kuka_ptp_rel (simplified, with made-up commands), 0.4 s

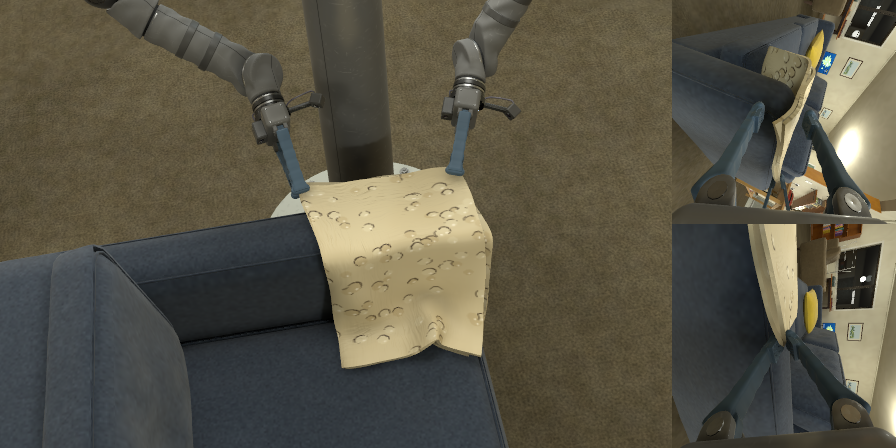R joints 14 35 -97 96 -60 -60 36, 305 -16 627, 77 54 -34, 26 23 94, 3. L joints -45 23 -28 87 -112 -56 76, 191 254 598, 95 3 -30, 30 12 95, 62. Camera 1407 499 2091, -56 -23 -79, -27 96 -9

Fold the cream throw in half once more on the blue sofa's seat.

R: GRIP(0.3)
L: PTP_REL {A1 -0.34, A2 -0.13, A3 0.03, A4 0.78, A5 0.13, A6 0.27, A7 -0.77}
L: GRIP(22.5)
